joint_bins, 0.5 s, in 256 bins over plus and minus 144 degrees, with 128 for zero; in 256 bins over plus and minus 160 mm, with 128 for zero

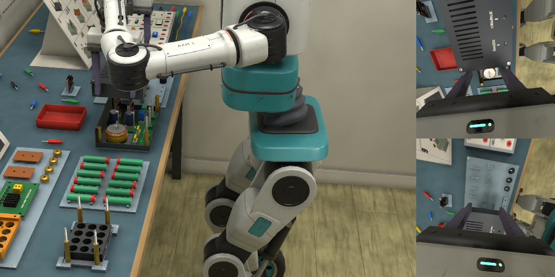R joints 98 44 -93 116 96 -91 -15, 397 -172 141, -1 -3 -100, -100 6 0, 81. L joints 84 24 -80 105 86 -99 167, 413 61 127, 1 1 -100, -100 6 -1, 80. Torso joints 343. Base. Camera 178 1660 984, -1 -85 -53, -100 -1 4

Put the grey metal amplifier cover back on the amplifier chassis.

127 113 127 126 127 131 140 160 125 144 129 140 128 129 123 160 128 128 128 128
